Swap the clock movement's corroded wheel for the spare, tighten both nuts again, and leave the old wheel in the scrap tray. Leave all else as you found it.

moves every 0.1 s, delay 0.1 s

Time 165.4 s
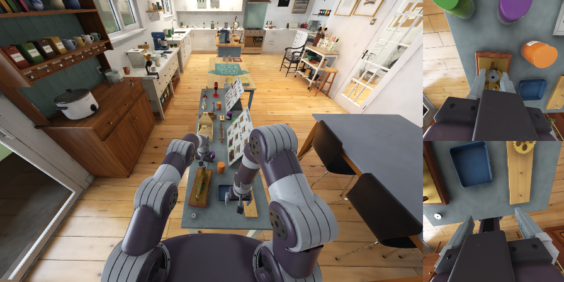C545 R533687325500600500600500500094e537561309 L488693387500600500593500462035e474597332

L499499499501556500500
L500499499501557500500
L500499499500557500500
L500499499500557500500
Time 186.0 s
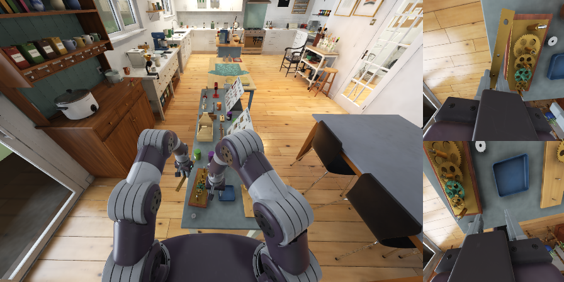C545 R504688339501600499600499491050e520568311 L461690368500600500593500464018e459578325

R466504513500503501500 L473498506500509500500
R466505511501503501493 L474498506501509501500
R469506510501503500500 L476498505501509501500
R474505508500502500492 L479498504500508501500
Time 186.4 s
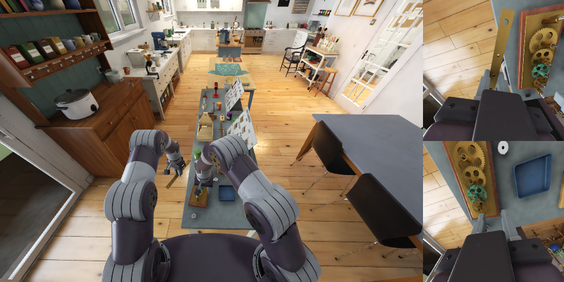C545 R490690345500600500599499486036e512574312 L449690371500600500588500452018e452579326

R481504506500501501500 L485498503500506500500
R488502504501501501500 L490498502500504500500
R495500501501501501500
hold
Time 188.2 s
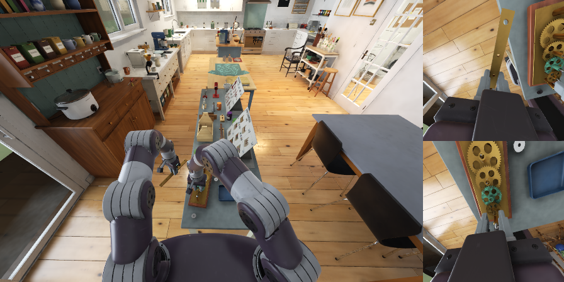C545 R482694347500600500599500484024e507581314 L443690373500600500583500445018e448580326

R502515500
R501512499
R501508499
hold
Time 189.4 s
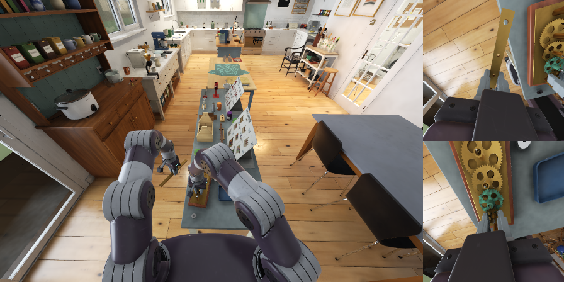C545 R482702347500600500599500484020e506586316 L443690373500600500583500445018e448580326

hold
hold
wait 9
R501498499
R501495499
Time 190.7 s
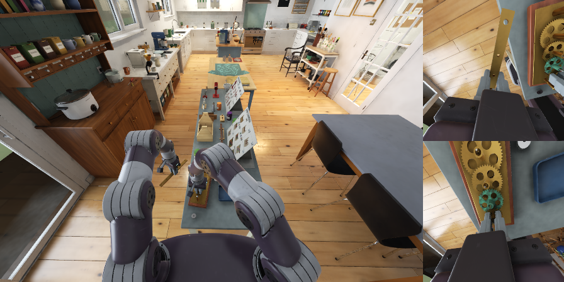C545 R482702347500600500599500484011e506586316 L443690373500600500583500445018e448580326

R501493499
R501493499
R501493499
R501493499
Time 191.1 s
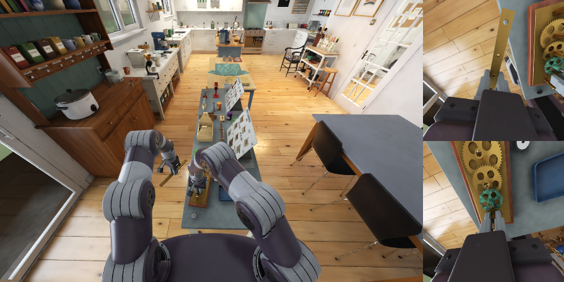C545 R482700347500600500599500484011e506585315 L443690373500600500583500445018e448580326

R501493499
R501493499
R501493499
R501493499
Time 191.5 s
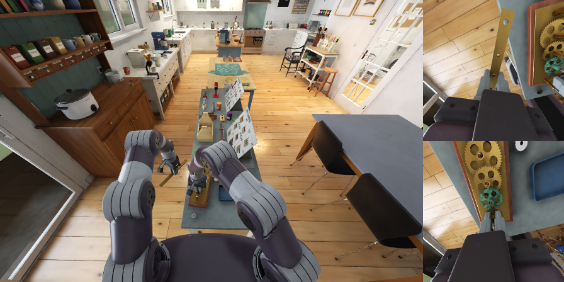C545 R482697347500600500599500484011e507583315 L443690373500600500583500445018e448580326

R501493499
R501494499
R501494499
R501493499
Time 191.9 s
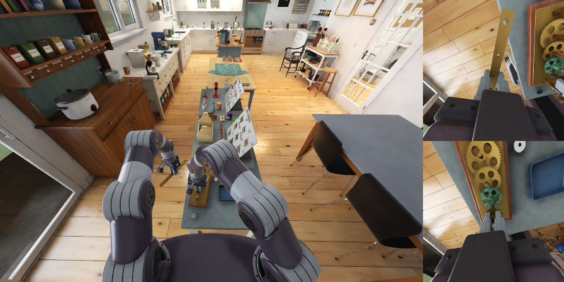C545 R482695347500600500599500484011e507581314 L443690373500600500583500445018e448580326

R501493499
R501493499
R501493499
R500493499
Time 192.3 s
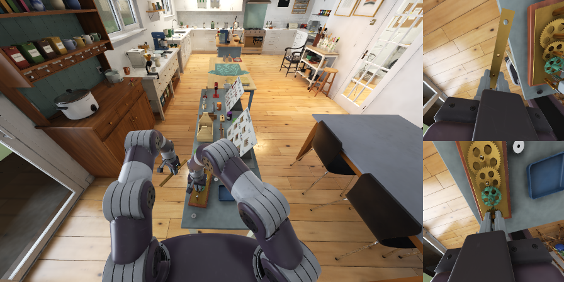C545 R482692347500600500599500484011e508579313 L443690373500600500583500445018e448580326

R500493499
R501493499
R501493499
R501493499
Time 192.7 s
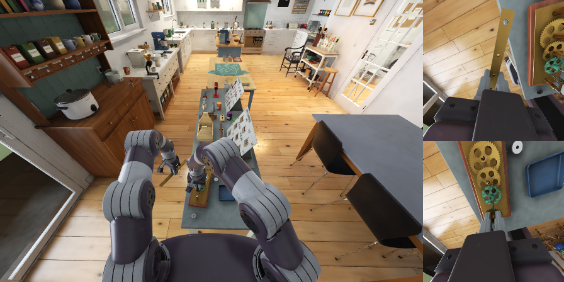C545 R482690347500600500599500484011e508578313 L443690373500600500583500445018e448580326

R501493499
R501493498
R501494498
R501493499
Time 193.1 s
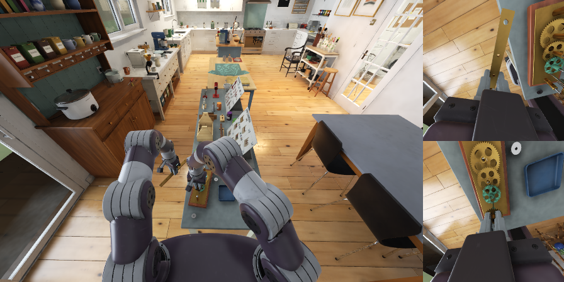C545 R482687347500600500599500484011e509576312 L443690373500600500583500445018e448580326

R501493499
R501493499
R501495499
hold
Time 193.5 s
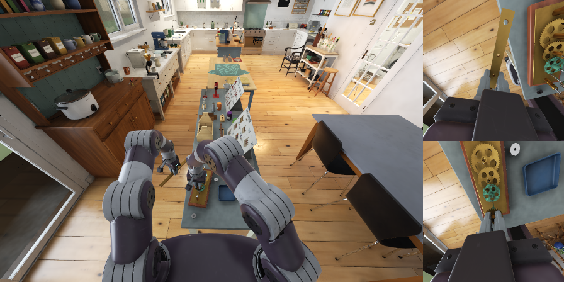C545 R482685347500600500599500484011e509574311 L443690373500600500583500445018e448580326

R501498499
hold
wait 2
R507499498
R515499498
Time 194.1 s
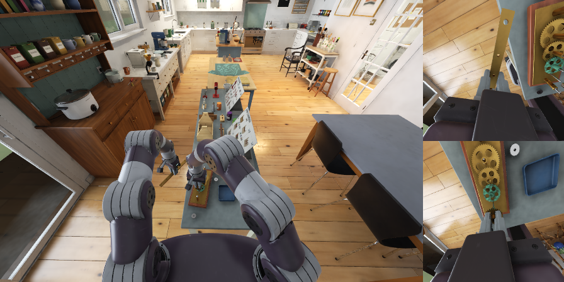C545 R482684347500600500599500484011e509574311 L443690373500600500583500445018e448580326

R524498497
R532497496
R539498495
R544498495
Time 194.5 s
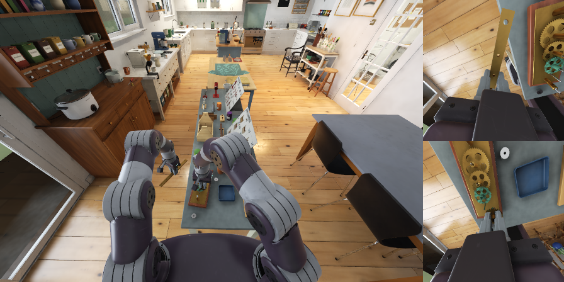C545 R491684347500600500599500484011e514571311 L443690373500600500583500445018e448580326

R546499496
R546499497
R546500496
R546500496
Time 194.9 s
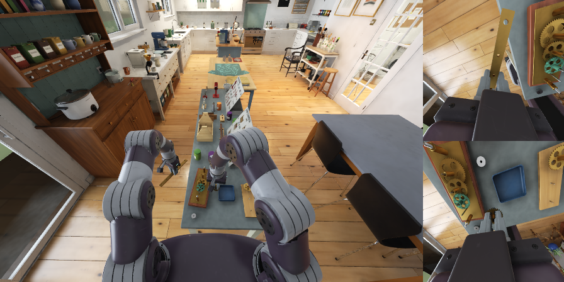C545 R510684345499600500599501484011e525567312 L443690373500600500583500445018e448580326

R546501495
R546502495
R546502495
R545503496
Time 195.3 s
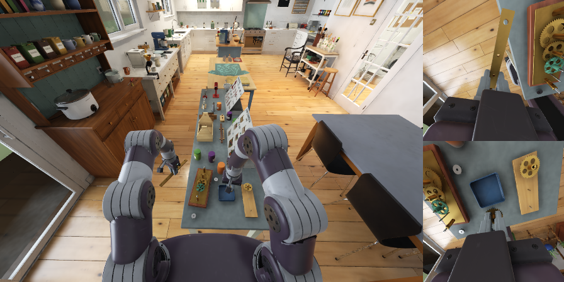C545 R529685344499600500599501484011e536565313 L443690373500600500583500445018e448580326

R544504497
R543507496
R538512496
R531515497
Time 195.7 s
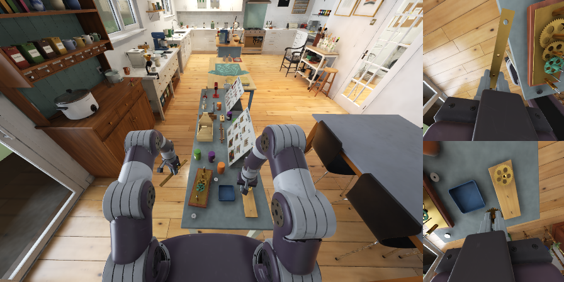C545 R547687343499600500599501484011e548565315 L443690373500600500583500445018e447580326

R523514497
R515510498
R508505498
hold
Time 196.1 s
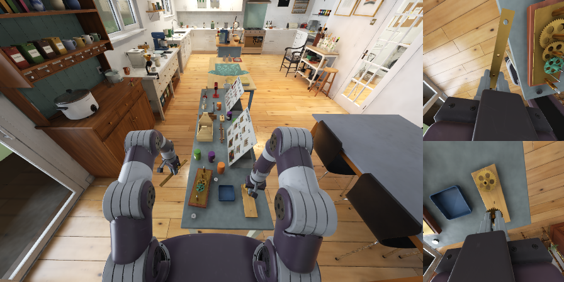C545 R557693342500600499599500484011e555570317 L443690373500600500583500445018e447580326

hold
hold
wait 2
R499499499
hold
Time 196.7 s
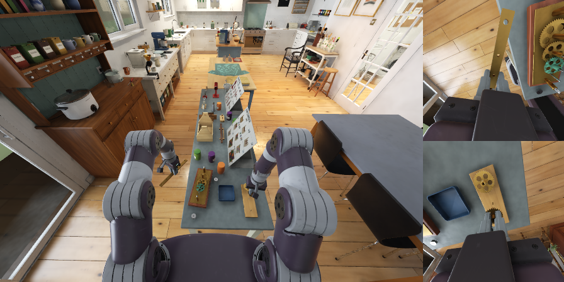C545 R558693342500600500599500484011e555570318 L443690373500600500583500445018e447580326

hold
hold
R500500499
R500503499
R500504499
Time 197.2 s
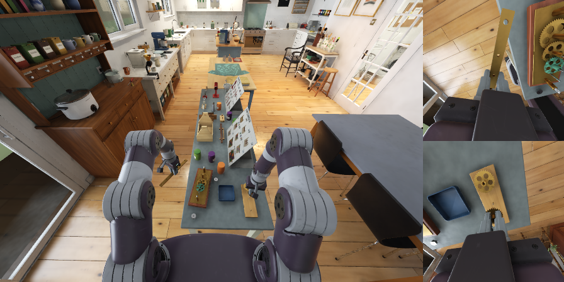C545 R558694342500600500599500484011e555570318 L443690373500600500583500445018e447580326

R500505499
R499505499
R499504499
R500504499
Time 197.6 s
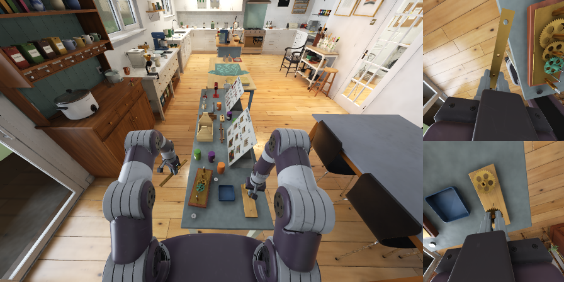C545 R557696342500600500599500484011e555572319 L443690373500600500583500445018e447580326

R500505499
R500505499
R500504499
R500504499
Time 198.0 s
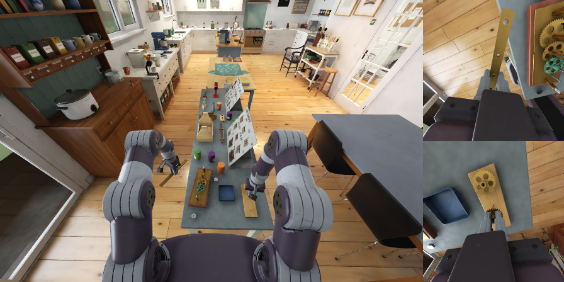C545 R557698342500600500599500484011e555574320 L443690373500600500583500445018e447580326

R500503499
R500503499
R500502499
R500502499
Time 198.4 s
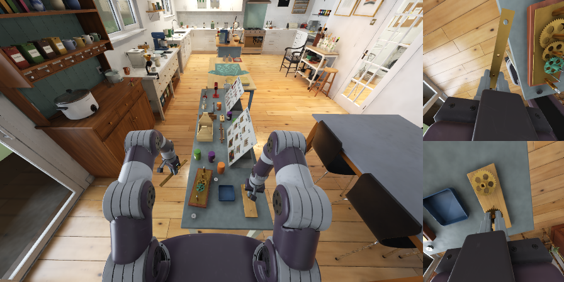C545 R557700342500600500599500484011e555576321 L443690373500600500583500445018e447580326

R500502499
R500502499
R500502499
R500503499
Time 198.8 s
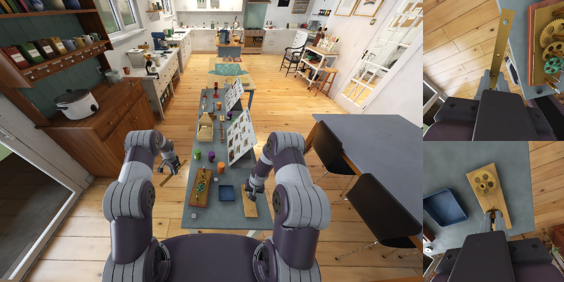C545 R557702342500600500599500484011e555577322 L443690373500600500583500445018e447580326

R500503499
R500502498
R500502499
R500502499
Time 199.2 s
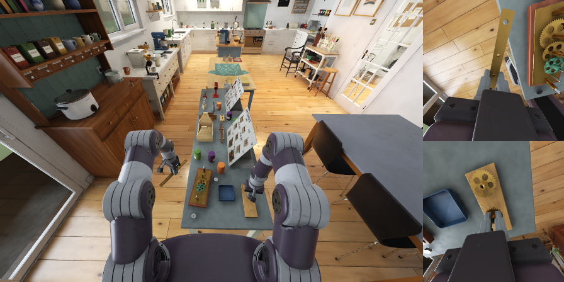C545 R557703342500600500599500484011e555578322 L443690373500600500583500445018e447580326

R500502499
R500502499
R500503499
R500503499
